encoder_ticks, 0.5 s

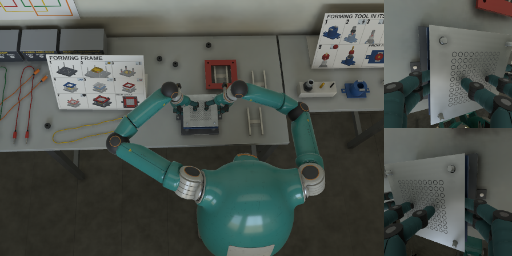R joints 89 24 -49 96 -102 90 -7, 434 114 103, -1 39 -92, 0 -92 -39, 40, tips 0 -29 146, 12 28 146, -12 28 147. L joints 65 79 -36 115 -76 82 -39, 432 225 101, 0 -36 -93, 1 -93 36, 40, tips 0 29 145, 12 -28 146, -12 -28 147. Torso joints 441. Base. Camera -236 294 1784, 33 -5 -94, -2 -100 4
3056,2320,1494,3145,884,3074,1971,40,0,-29,146,12,28,146,-12,28,147,2793,2950,1634,3361,1180,2985,1608,40,0,29,145,12,-28,146,-12,-28,147,441,0,0,2048

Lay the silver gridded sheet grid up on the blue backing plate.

3056,2326,1490,3154,882,3078,1967,40,0,-29,146,12,27,146,-12,28,146,2768,2966,1644,3363,1186,2963,1592,40,0,29,145,12,-29,147,-12,-28,147,441,0,0,2048
